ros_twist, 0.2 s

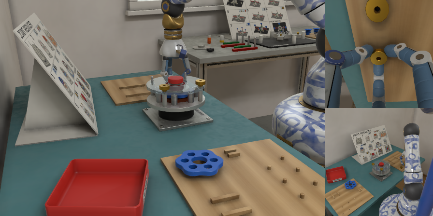R 353 -394 22, 0 -1 -100, 85 -53 1, 19, tips 0 -18 146, 15 9 146, -15 9 146. Base. Camera 758 666 361, -30 -88 -36, -94 33 -3

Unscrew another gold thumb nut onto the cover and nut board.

twist: {linear: {x: 0.000, y: 0.000, z: 0.000}, angular: {x: 0.00, y: 0.00, z: 0.00}}
gripper: {position: 0.004}
thumb: {thumb_x: 0.000, thumb_y: -0.035, thumb_z: 0.015}
index: {index_x: 0.036, index_y: 0.026, index_z: 0.028}
middle: {middle_x: -0.039, middle_y: 0.019, middle_z: 0.024}
cmd_vel: {linear: {x: 0.000, y: 0.000}, angular: {z: 0.00}}
